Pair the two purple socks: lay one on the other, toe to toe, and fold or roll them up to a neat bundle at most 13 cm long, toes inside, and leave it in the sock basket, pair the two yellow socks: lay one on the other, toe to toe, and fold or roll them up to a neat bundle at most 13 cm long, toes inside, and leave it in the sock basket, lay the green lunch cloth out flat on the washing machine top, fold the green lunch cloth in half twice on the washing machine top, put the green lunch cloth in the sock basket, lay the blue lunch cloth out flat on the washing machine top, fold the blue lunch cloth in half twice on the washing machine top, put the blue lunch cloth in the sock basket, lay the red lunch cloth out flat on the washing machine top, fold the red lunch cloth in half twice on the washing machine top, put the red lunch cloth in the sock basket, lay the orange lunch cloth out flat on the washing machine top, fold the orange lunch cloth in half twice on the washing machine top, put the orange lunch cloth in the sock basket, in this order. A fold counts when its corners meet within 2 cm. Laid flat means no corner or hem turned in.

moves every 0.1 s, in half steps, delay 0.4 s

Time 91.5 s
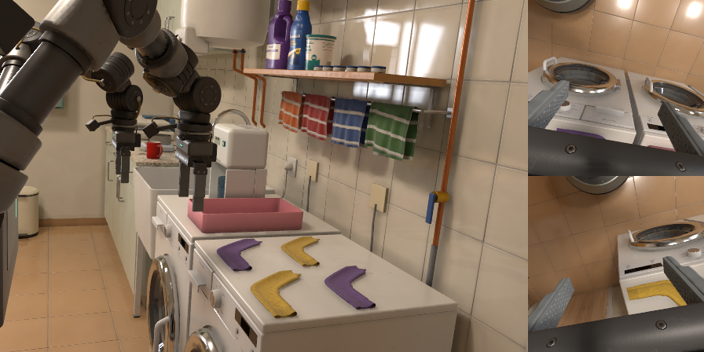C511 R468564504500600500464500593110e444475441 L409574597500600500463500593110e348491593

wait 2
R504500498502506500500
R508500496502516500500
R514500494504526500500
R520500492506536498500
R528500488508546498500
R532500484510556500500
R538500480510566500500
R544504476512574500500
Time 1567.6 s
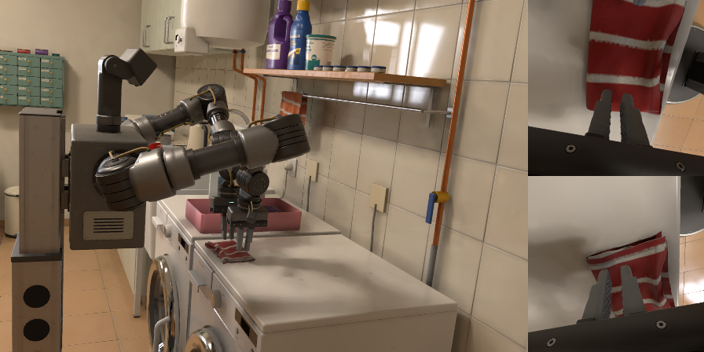C511 R495624614494599515406500466013e515532549 L483624638505599487406500466012e459522696

R500502500 L500504500
R500506500 L500508500
R500510500 L500510498
R500510502 L500508498
R500510502 L500508500
R500510500 L500508500
R500510500 L498508500
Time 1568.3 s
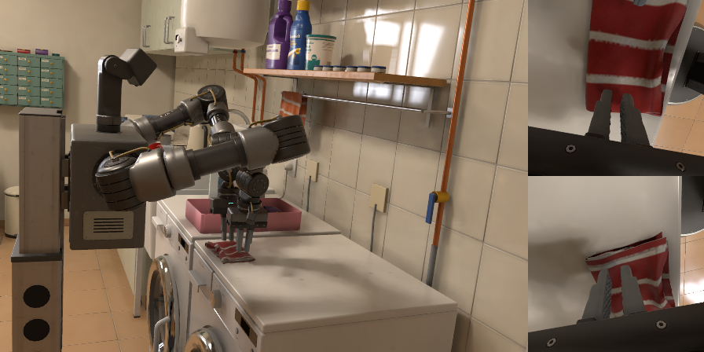C511 R495625614494599515406500466013e516533549 L483625638505599487406500466012e459523696

R500508500 L498506500
R500506500 L500506500
R498506500 L500506500
R498506500 L500506500
R500506500 L500506500
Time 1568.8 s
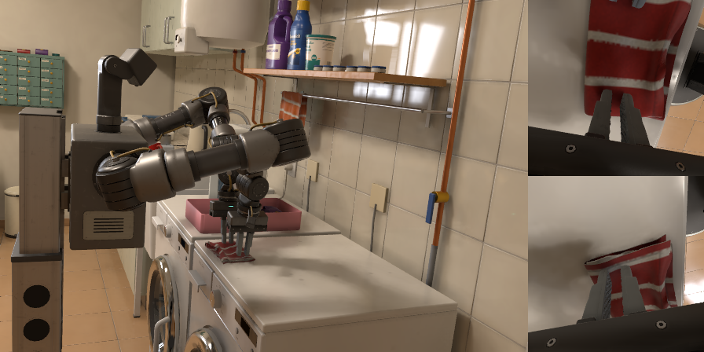C511 R495627614494599515406500466013e516535549 L483627638505599487406500466012e460525696

R500504500 L500506500
R500504500500500500497
L500504500
R500502500
hold
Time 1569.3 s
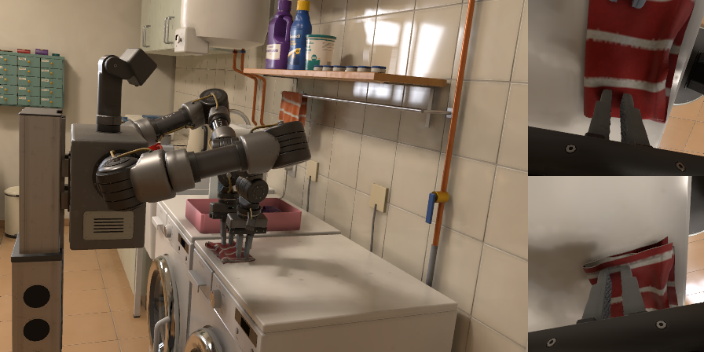C511 R495629614494599515406500466013e517536550 L483629638505599487406500466012e461526696

hold
R498500498
L498500500
R496500498 L496500500
R494500498 L494500500
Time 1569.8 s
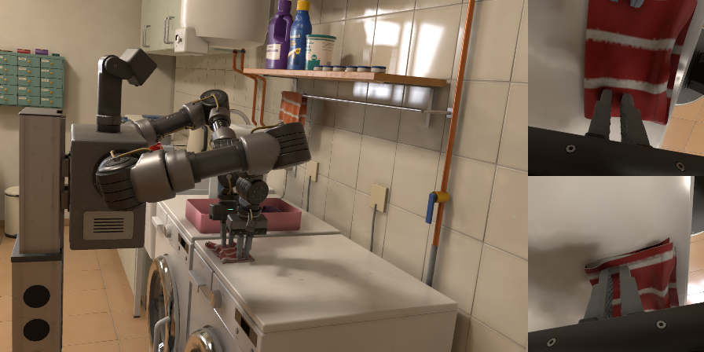C511 R495629614494599515406500466010e517537550 L483630638505599487406500466012e461527696

R492500498 L494500498
R492500496 L494500498
R492502496 L494500498
R492502496 L494498498
R492500496 L494498498
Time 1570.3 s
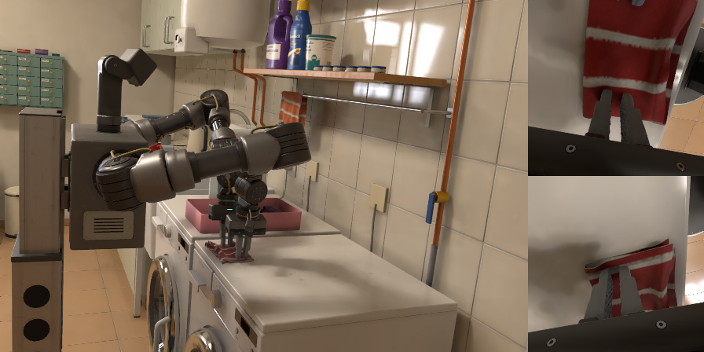C511 R494629613494599515406500466010e517537550 L482630638505599487406500466012e461527696

R492500498 L496500498
R494500498 L496500498
hold
hold
hold
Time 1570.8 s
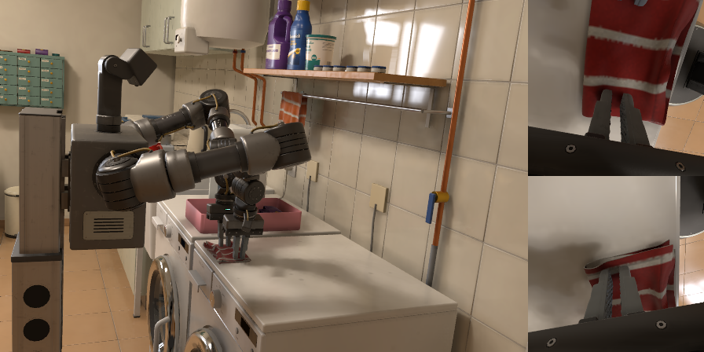C511 R492629612494599515406500466010e517536550 L480629637505599487406500466012e461526696

R498502498 L498500498
R496502498
R492500496 L496500498
R490500496 L494500498
R488500496 L490500498
R486500494 L490500496
R484500494 L490500496
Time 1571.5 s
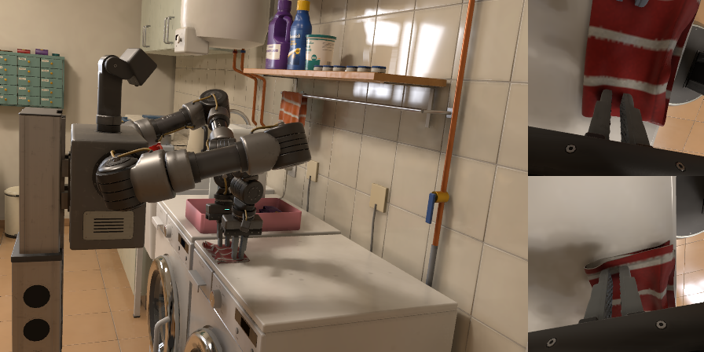C511 R492630612494599515406500466010e517537550 L480630637505599487406500466012e461526695

R484502494 L490500496
R484502494 L488500496
R484500494 L490500496
R486500494 L492500496
R488500494 L492500496
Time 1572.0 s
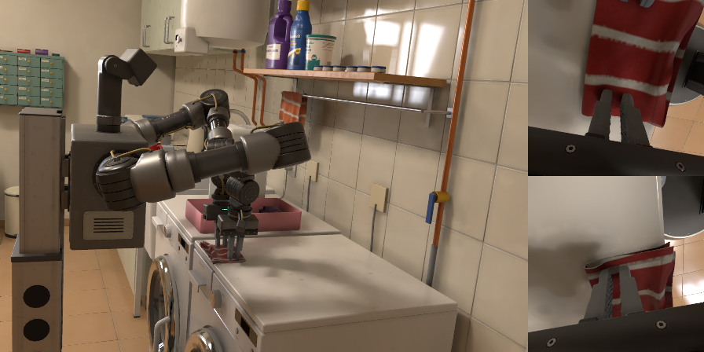C511 R488629611494599515406500466010e517536550 L478630636505599487406500466012e461526695

R492502496
R494500498 L496498500
L498498500
hold
R500498500 L500498500
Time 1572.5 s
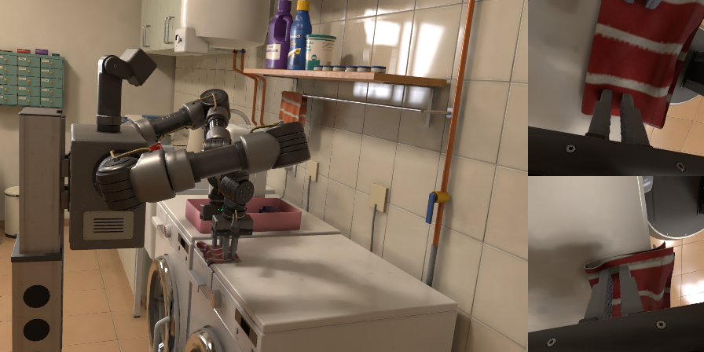C511 R485629609494599515406500466010e516536550 L475630635505599487406500466012e461526695

R500494500 L500494500
R500488500 L500488500e494484494
R500486500 L500484500
R500486500 L500486500
R500490500e494484500 L498490498
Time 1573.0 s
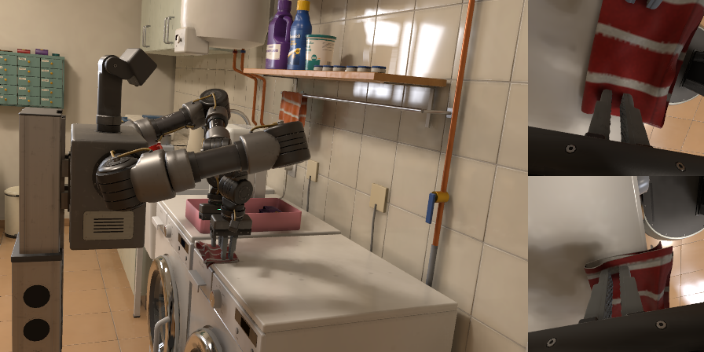C511 R484629609494599515406500466010e516536550 L475629635505599487406500466012e461525695

Re496490502
L500498500
hold
hold
hold
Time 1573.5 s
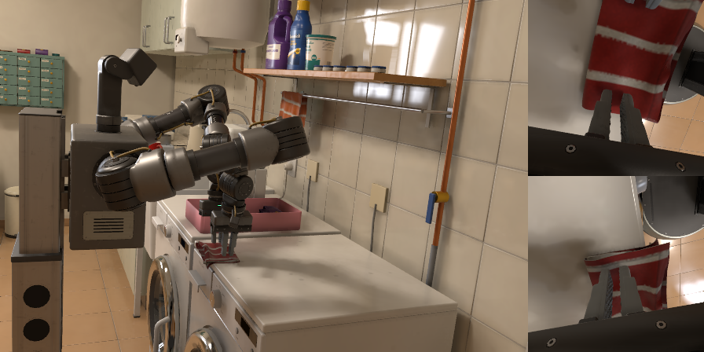C511 R484626609494599515406500466010e516533550 L475626635505599487406500466012e460523694

R498494500500500498507 L500494500502500498505
R498486500500500496513 L498486500502500498511
R498476500502500494500 L498476500502500494500
R498468498504500492505 L496470500502500492506
R498464498506500490500 L496464498504500490500
R498460498506500490506 L496460498504500490505
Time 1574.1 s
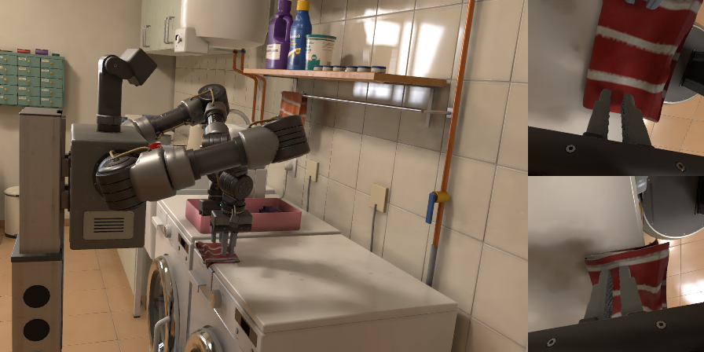C511 R484625609495599515406501466023e515532550 L475625635506599487406501466023e459521694

R498462500504500490500 L496460498504500490500
R496464500504500492506 L496464498504500490506
R496472500504498494500 L498474500
R498482498502500496500 L498482500502500496500
R502492500
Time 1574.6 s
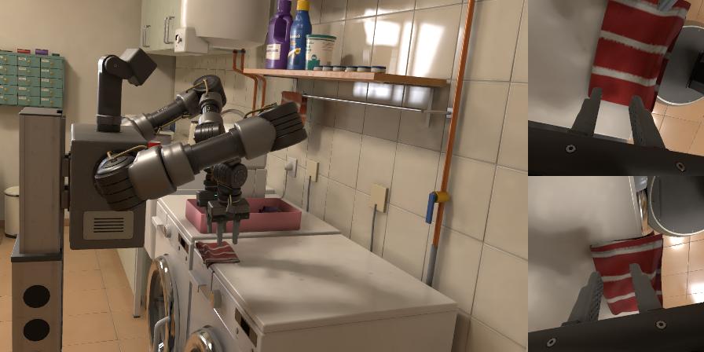C511 R484616609503598519406510466034e512524549 L474616635514599490407510466034e455513692

R502496502500500498500
L500500500
R498500500
hold
hold
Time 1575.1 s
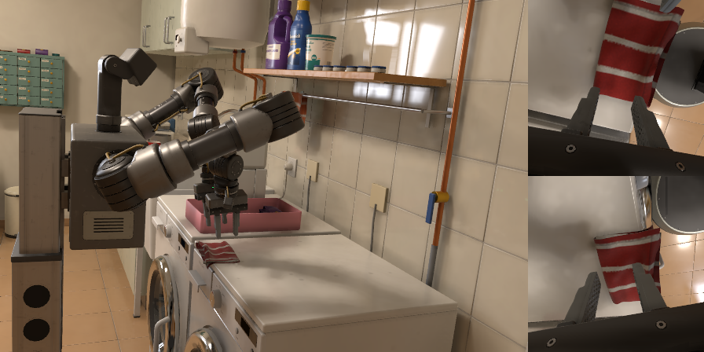C511 R483612609507598521407514466040e510520548 L474612635518598492407514466040e453509691

B497500500
B488500500
B476500500
B464500500
B453500499
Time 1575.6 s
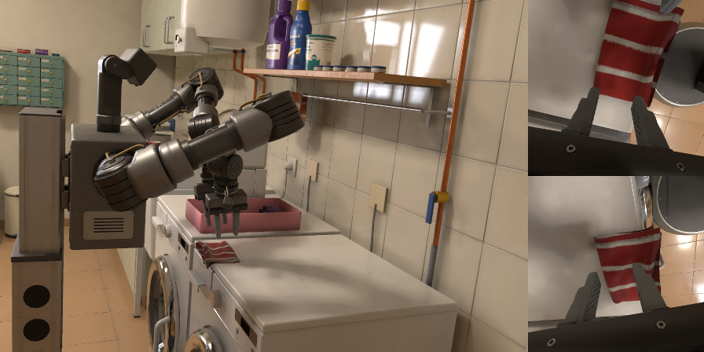C511 R483612609507598521407514466040e510520548 L474612634517598491407514466040e452509691

B444500499
B438500500
B435500500
B435500500
B438500499
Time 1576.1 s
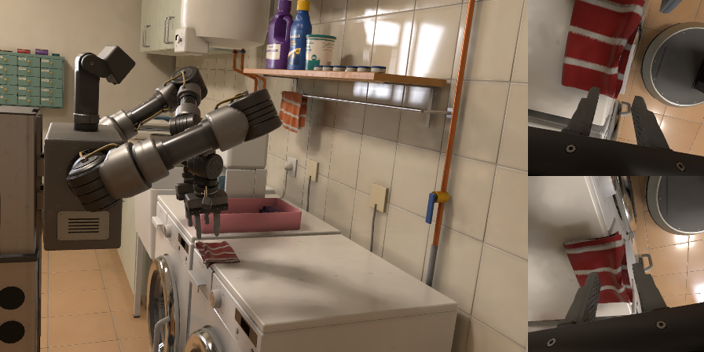C511 R467612603507598521407514466040e496520543 L457612629517598491407513466040e439509686

B444500499
B452500500
B462500500
B473500500
B486500500
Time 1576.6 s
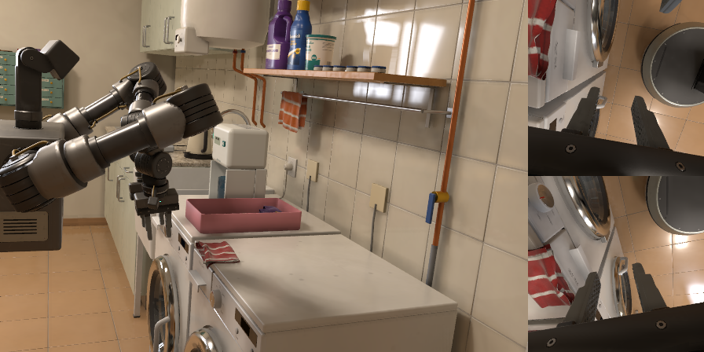C511 R432612590508597521407514466040e459520530 L423612616518598492407514466040e402509673

hold
hold
hold
hold
hold
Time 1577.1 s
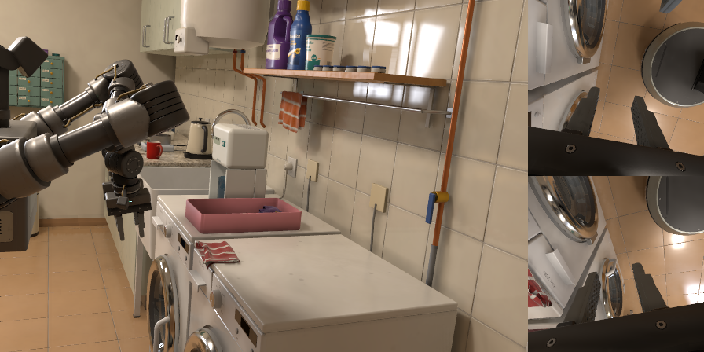C511 R421612586508597521407514466040e448520526 L411612612518598492407514466040e391509668

hold
hold
hold
R500504500 L500504500
R498516500e500518500 L498516500e500518500
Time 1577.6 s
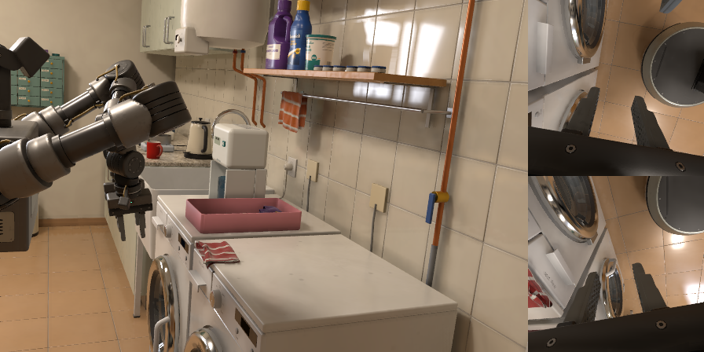C511 R421612586507598521407514466040e448520526 L412612612518598491407514466040e391509669

R500532500e500534500 L500532500e498534500
R500548500e500548500 L500548500e500548500
R502556500e502554504 L502556500e506554498
R500556500e504554504 L498556500e508554498
R500548500e502546502 L500548500e504546500
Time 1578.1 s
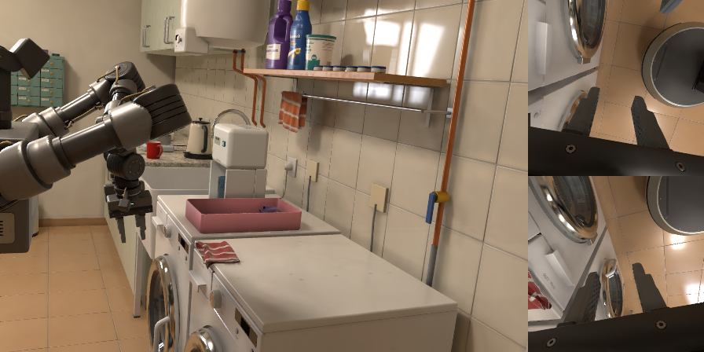C511 R421615586507598521407514466040e448523526 L412615612517598492407514466040e391513669

R498542500e500540500 L500540500e500542500
R498538500e498540498 L500538500e498540500
R500542500e500542498 L500542500e498542500
R500542500e500544498 L500544500e498542500
R500542500e498542498 L500542498e498542500
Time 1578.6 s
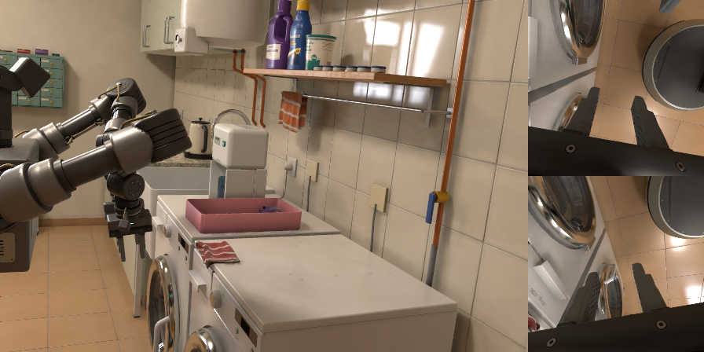C511 R421627587507598521407514466040e449534527 L412627612517598491407514466040e392523668

R500532500e496536494 L500532500e492536502
R500518498e496522494 L500518500e492522502
Re498508496
hold
hold
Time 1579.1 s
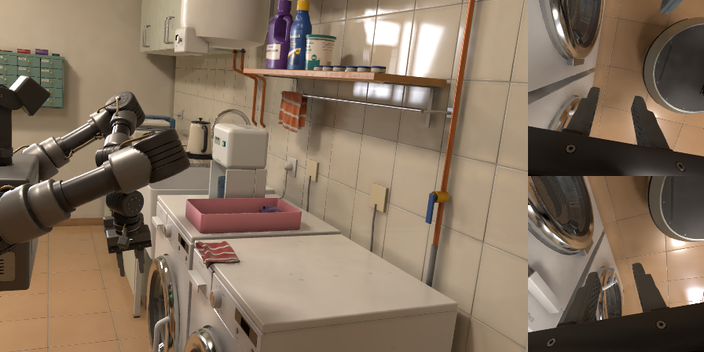C511 R421638587507598521407514466040e449544527 L412638612517598491407514466040e392534668

hold
hold
R502500502502500498500 L502500500500500498503
R508500504502500496504 L506498502502500496504
R514498506504500492500 L514498504502500492500
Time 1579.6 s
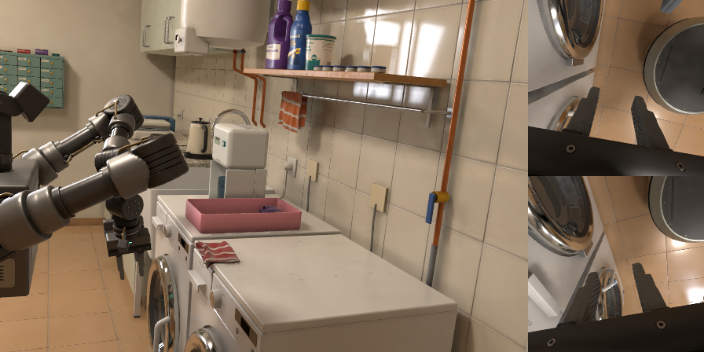C511 R421639586507598521407514466040e448547526 L412639612517598491407514466040e391536669

R520496506506500488506 L520496506504500488505
R526494508508498484500 L526494508504500482500
R532494510508498482500 L532494510506500480500
R538492512510498480500 L536492512506502478500
R540492514510500478504 L540492514506502476505
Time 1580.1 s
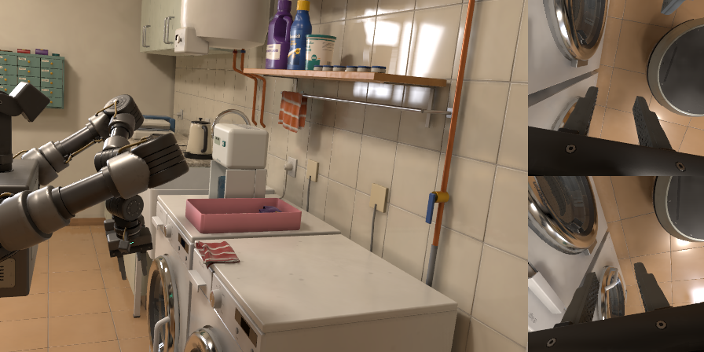C511 R424639587512596523408520467046e448547526 L415639613522597493408519466046e391536668

R540490514510500476500 L540492514508500474500
R540490516510500476500 L540492514508500474500
R540490514512498476500 L540490512508500474500
R540490514512498476505 L540490514508500476504e506496478
R538492512510500478500 L538490512508500478500e506496476
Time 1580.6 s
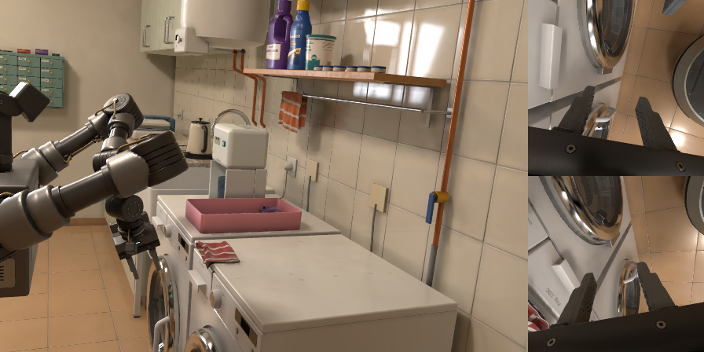C511 R433637590529591531413538468050e447546527 L424637616541591498413538469051e391535665

R534492512508500480500e492492518 L534490512508500478500e508498478
R532492512508500480500e486482522 L532492512506500480500e508502480
R530490514508500480500e480476524 L530492512506500480500
R530490512508500480500e486486524 L532492512508500480500
R534490512508500480500 L534490512508500478503
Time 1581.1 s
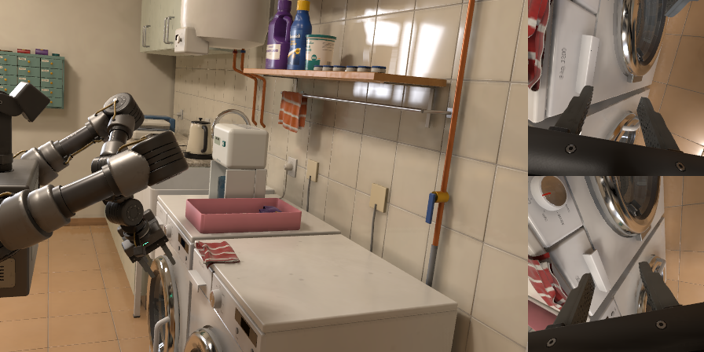C511 R443635594545581539423557471055e447546530 L434635619558581503423557472055e393535660

R534488512508500480500 L534490512508500478500
R534490512508502480503 L534490514508500478500
R532490512508500478500e486494532 L532490512508500480500
R530490512506500478500e480486536 L530490512508500480500
R528490510506500480500e482490532 L528490510506500482500
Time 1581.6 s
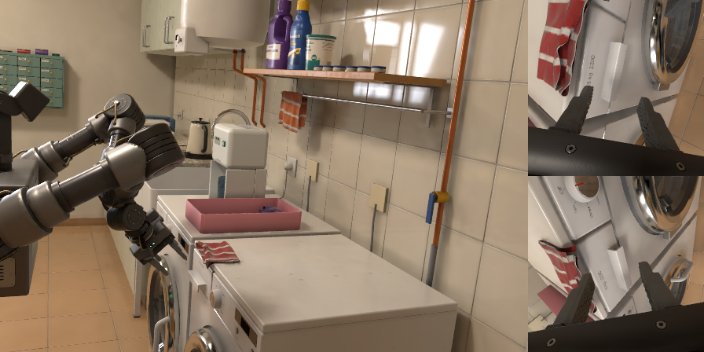C511 R451632597558569544434571476055e444544535 L442632622572569508434571476058e396536654

R528492510506500484500e488500526 L526490510506498482500
R524494508506500486500e496506522 L524492508506498486500
R518492506504500488500e498506518 L518494506504500488503
R512496504504500492500 L512496506504500492500
R508496504502500494500 L508498506502500494500
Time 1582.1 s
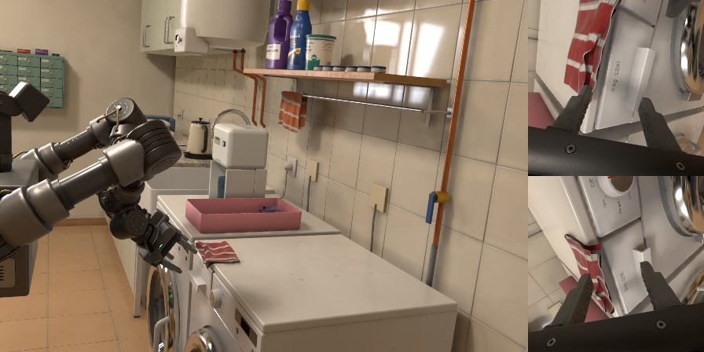C511 R459630600569555548447583480058e441543542 L450630625582555512447583480058e399538648

hold
hold
R500500500
hold
hold
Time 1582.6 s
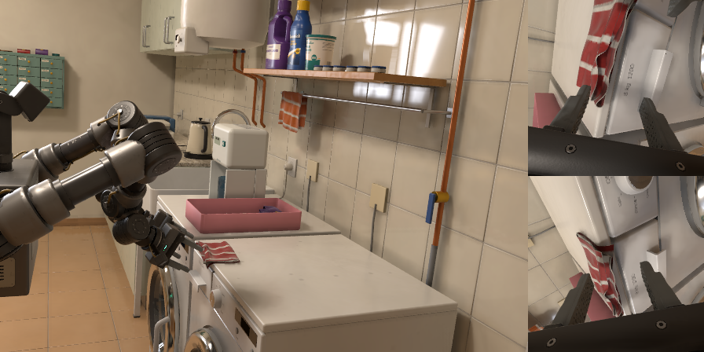C511 R462629601572549549453587482058e441544545 L453629626586550513453586483061e400540645

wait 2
R504500500502502498503 L502500502500500498500
R508502502 L506502504502500496500
R514504502502500496500 L512504508502500496500
R520506502502500494500 L518504512502500494500
R524506502502500492500 L522504514502500492500
R524506506502500492500 L522506514504500492500
R524504504504500494500 L520504512504500494500
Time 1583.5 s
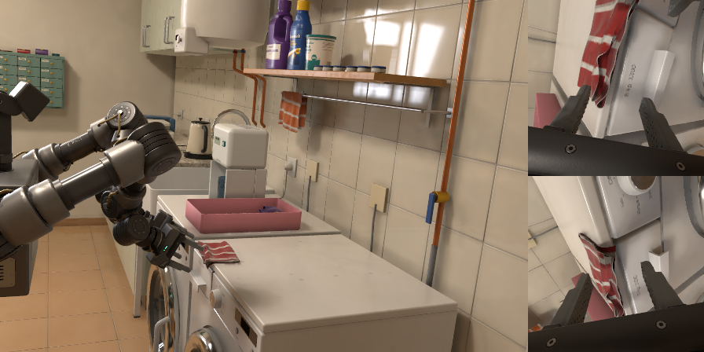C511 R463629601573548549454587483061e441545546 L453629627587548513454587483061e401541644

R522504504502500494497 L518504510502500494500
R518502504502500496500 L516502508502500496500
R516500506502500496496 L514502506502500496496
R514500506502500496500 L514500506
R512500504500500496497 L514500504500500496493
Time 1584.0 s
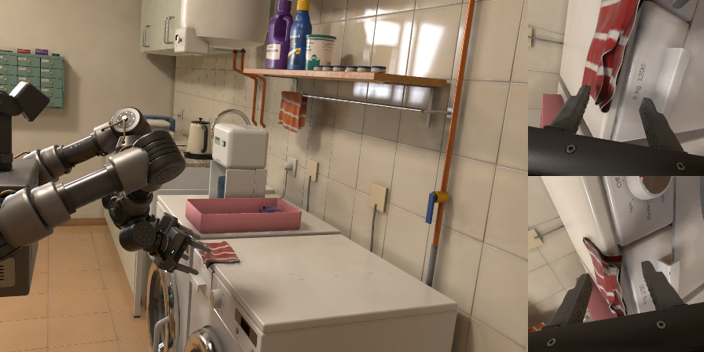C511 R469631602576542550459590486061e445550544 L459630630589543514459590485061e403545647

R512500504 L514500506
R510500504502500498500 L510500504
R508500504 L508500502502500498500
R506500502 L504500500
L502500500
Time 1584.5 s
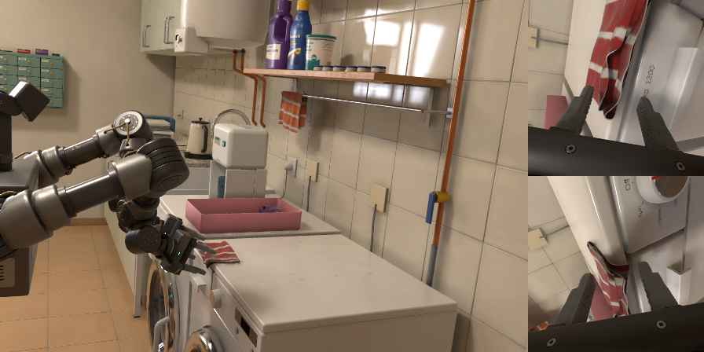C511 R473631603577539550462592486054e447553541 L463631631591540515462592486054e404547649

R500500500500498500497 L500500502500500500497
L500500502498500500497
R500500500500500500500
L500498500500500500500
hold
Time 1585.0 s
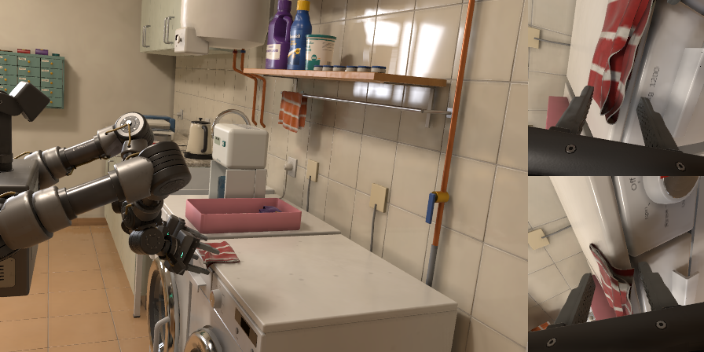C511 R475631604577538550463592487054e448554539 L464631632591538515463592487054e404548650

hold
hold
hold
R502500498
R504502496 L502498500
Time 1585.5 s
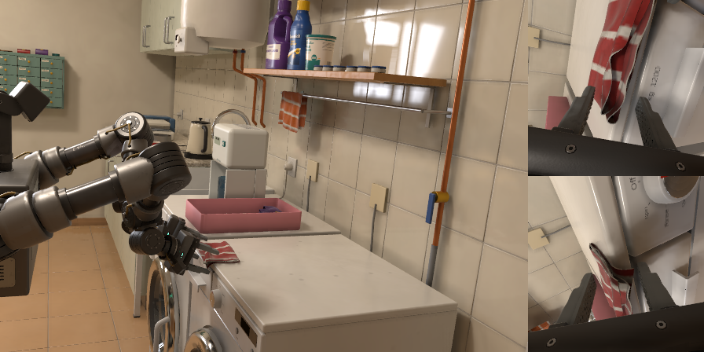C511 R475631604577538551463592487051e448554539 L464631632591539515463592487051e404548651

R506502496
R506502496 L502496500
R504502498500500500497
R500500498 L500496500
L500496500500500500496
R498496500500500498500
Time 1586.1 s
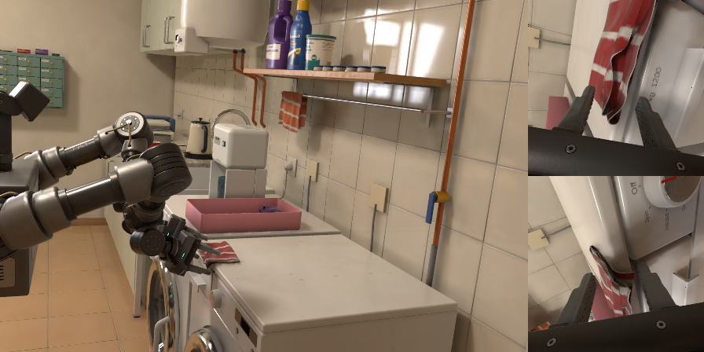C511 R476631603577538551463592487051e449555537 L465631632591539515463592486051e404548651

R496496500500500498496 L500496500500500498495
R494496500
R496494498502500498497 L502496500
R496494498 L502496500502500498500
R496494498500500498497 L500496502502500498495
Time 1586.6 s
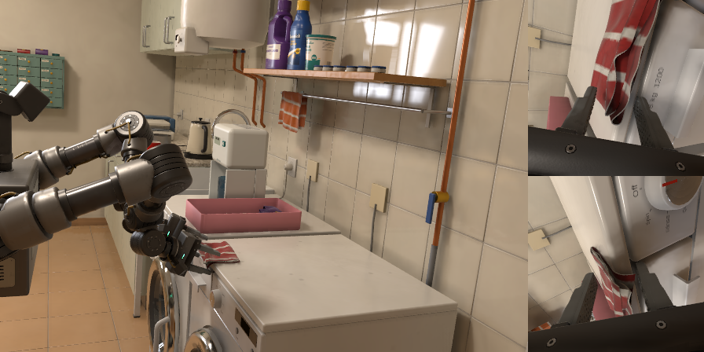C511 R476631603578538551464592487044e449555537 L465630632591539515463592487044e404547651

R494496498500500498500 L500496500
R496496498 L502494502500500496497
R496496500500500498500
R500494500500500498495 L502496500502500496496
R500496500
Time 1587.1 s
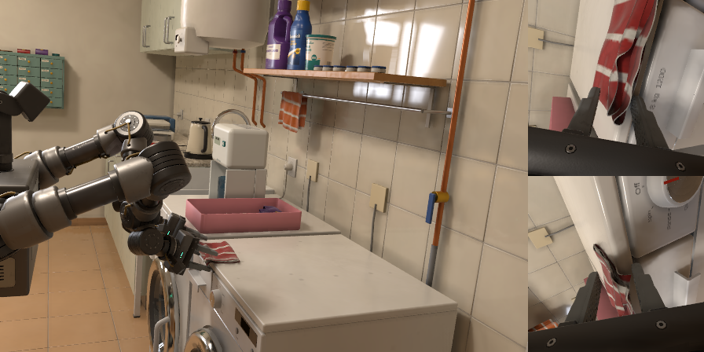C511 R474630602578536551465593487038e448553540 L465629632592537515465593487039e404547650

R500496500502500498497 L504494502502500498496
Re490494516
R500498500500500498497 L504494502500500496496
R500496500500500498500 L504494502
R500498498500500498497 L506494502502500496496
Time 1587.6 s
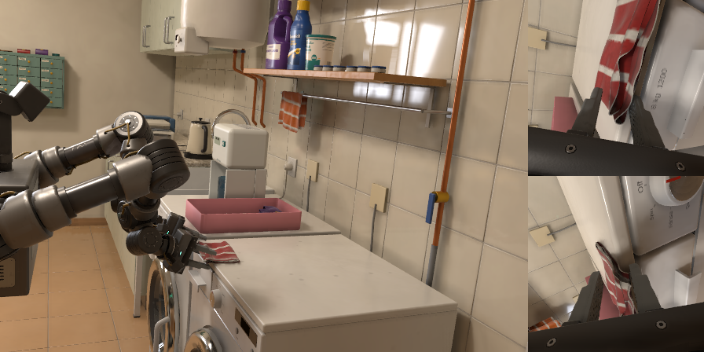C511 R474629602578535551466593487030e447553541 L464629632592536515466593488031e404547649

R500500500 L506494502
L506494502502500496500
hold
R500500500
hold
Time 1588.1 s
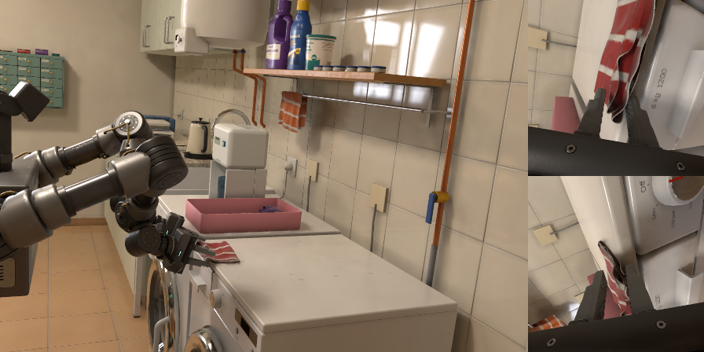C511 R474628602579533551468594488024e446552544 L464628632592535515466593487026e404547648

hold
R502500500500500500495 L504500502500500498494
hold
R500502500
hold
R500502500500500500495 L504502502502500500493
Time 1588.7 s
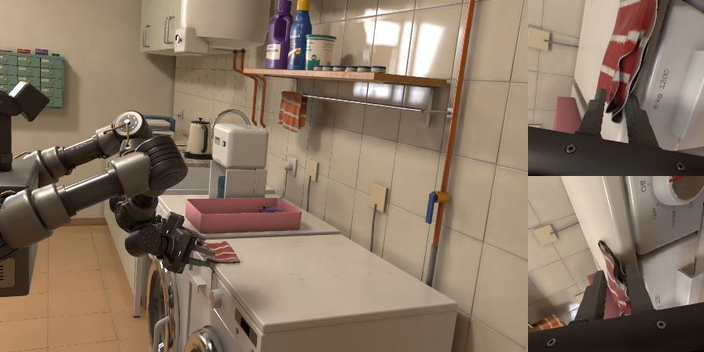C511 R474628602579533551468594488024e445552544 L464628632593534516467594488025e404547648

L502502500
R500502500500500500494 L502502500500500498496
R500504500 L500504500
R500506500500500500497 L500504500500500498497
L498506500
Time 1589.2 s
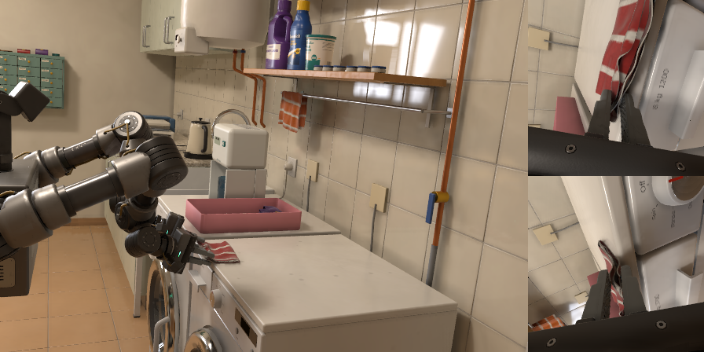C511 R474628602579533551468594488014e445552544 L464628632593534516467594488013e404547647

R500504500500500500503 L498506500
hold
hold
hold
R500500500500500500495
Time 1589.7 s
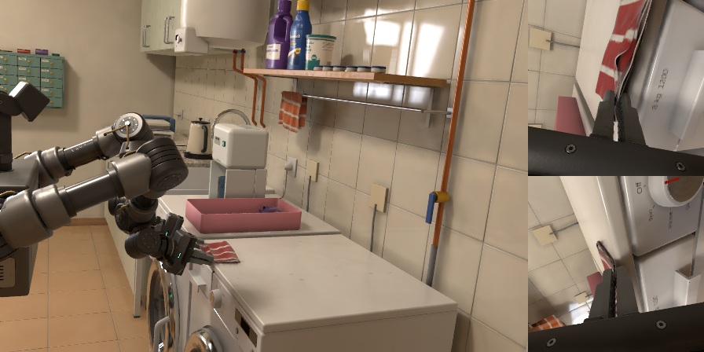C511 R474629602579533551468594488004e445553545 L464628632593533516468594488007e405548645

L498502500
hold
hold
hold
hold
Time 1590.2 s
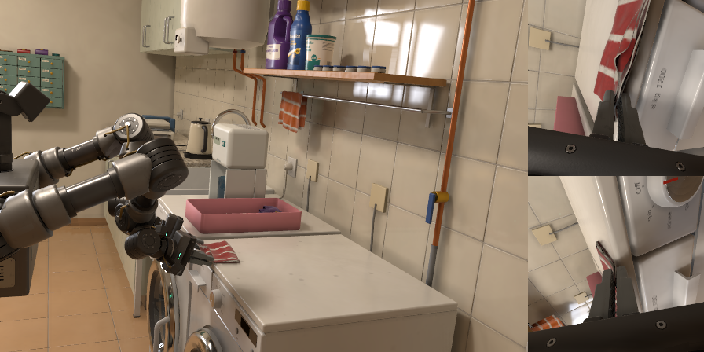C511 R474630602579533552468594488004e445553545 L464629632593533516468594488007e405548645

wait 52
R500496500500500502500 L500498500500500502500
R500494500500500504500 L500494500500500504500
R500488500498500506500 L502490500498500506500e484480526
R502486500496500506500 L502486500496500508500e480476536
R502482500496500508500 L502482502496500508500e480480550
R502478502496500510500 L502480500496502510500e478486560
R502478502496500512500 L504482502496500510500e480492560
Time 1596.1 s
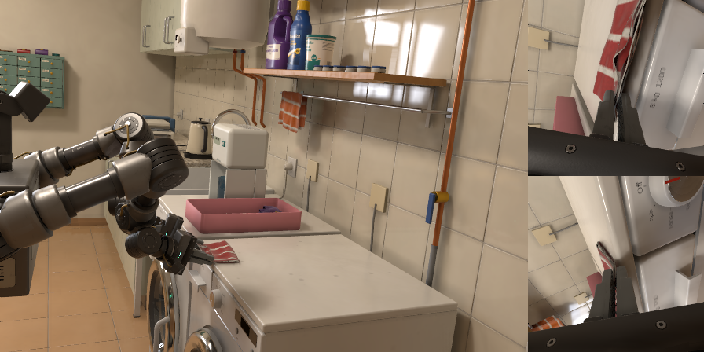C511 R474629602579535551467593488004e446552542 L464628632592535516467594488007e404546647

R504478502496500512500 L504480502496500512500e478494556
R504478502496500512500 L504480502496500512500
R506476502496500514500 L504476502494502512500
R506474502494500516500 L506474502494502514500
R508472504494500516500 L508472502494500516500
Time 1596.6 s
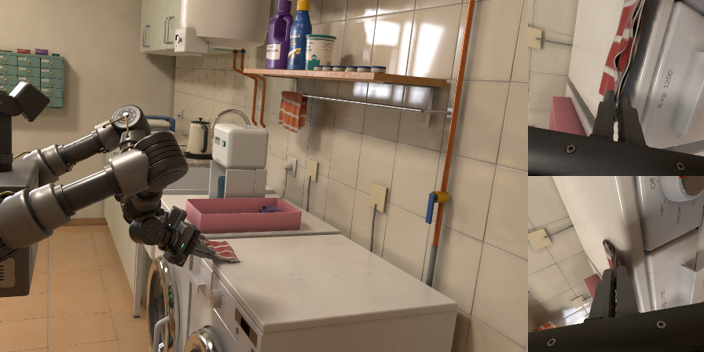C511 R475624603576543550459590485004e447547532 L465624632589543515459590485007e399543660

R508470504494498518500 L508472502494500518500
R508470502494500518500 L510470502492500520500
R508470502494500518500 L510468502492500518500
R506472504494500518500 L508470504492500518500
R508476504494500516500 L506476504494500516500
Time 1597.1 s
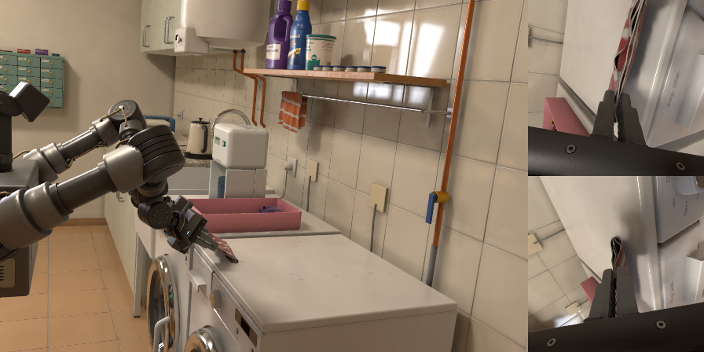C511 R476618603571553548450584482004e446543524 L466618633584553513450584482007e394540668

R508478502494500514500 L506480504496500512500
R506486502496500510500 L504486502496500508500
R502490500498500506500 L504488500498500506500
hold
hold
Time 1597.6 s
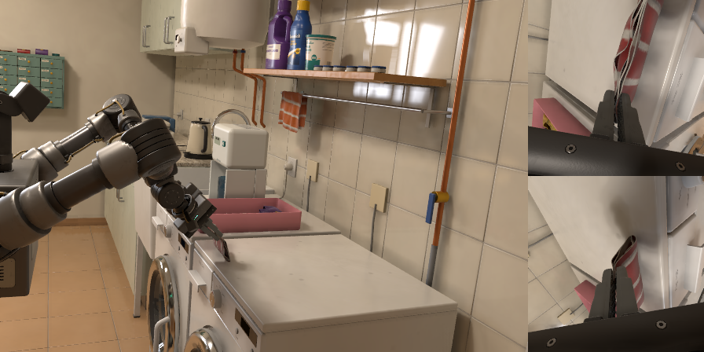C511 R478611604561566544437574477004e444539518 L468611633574567509436573476007e388536673

R500500500
hold
L498500502500500500490
hold
R500492500e496488500 L500492500e498490500
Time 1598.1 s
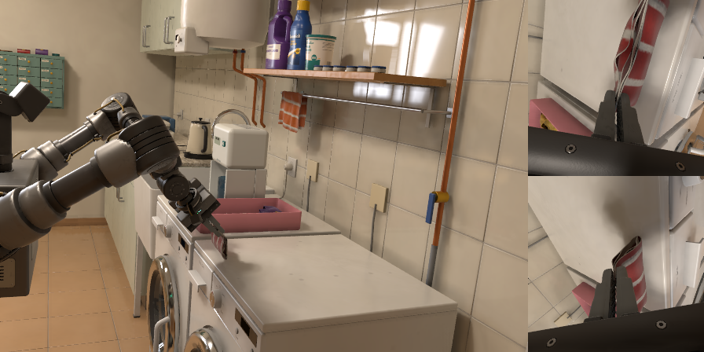C511 R479609604558569543434571476004e444538517 L469609633571570508434571476005e387535673

R500478500e496474500 L500480500e500476498
R500462500e498460500 L500462500e500462500
R500452500e498454498 L498450498e498454500
R500444500e496450496 L500444498e494450500
R500450500e498454496 L500450500e496454500
